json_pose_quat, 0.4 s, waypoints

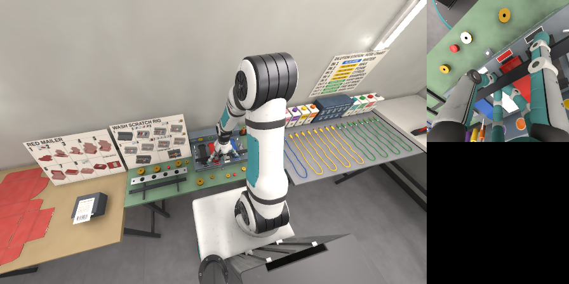R 440 3 95, -1 1 -100, 100 -1 -1, 15, tips 0 -18 146, 95 -31 143, 9 12 145, -9 12 145, -95 -31 143. Base. Head -14 54. Camera 13 169 872, 56 -14 -81, -25 -97 0
{"arm": {"position": [0.440, 0.003, 0.095], "rotation": [0.004, -0.711, -0.703, 0.000], "gripper": 0.015, "thumb": [0.000, -0.018, 0.146], "index": [0.095, -0.031, 0.143], "middle": [0.009, 0.012, 0.145], "ring": [-0.009, 0.012, 0.145], "little": [-0.095, -0.031, 0.143]}, "base": [0.000, 0.000, 0.000], "head": [-0.250, 0.950]}

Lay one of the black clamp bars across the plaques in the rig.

{"arm": {"position": [0.440, 0.004, 0.094], "rotation": [0.003, -0.711, -0.703, 0.001], "gripper": 0.000, "thumb": [0.000, 0.005, 0.131], "index": [0.100, -0.032, 0.140], "middle": [0.009, -0.006, 0.137], "ring": [-0.010, -0.006, 0.137], "little": [-0.099, -0.032, 0.140]}}
